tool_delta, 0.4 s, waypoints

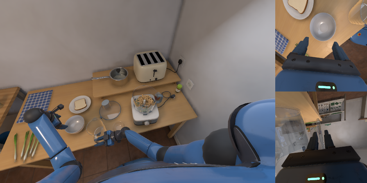R -290 833 184, -93 30 -23, 25 3 -97, 24. L -511 702 282, -6 97 24, 69 21 -69, 81. Base. Camera 915, 0 79 61, 100 0 0

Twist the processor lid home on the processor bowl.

R500497398500500500505 L500500500500500500503 B500500500
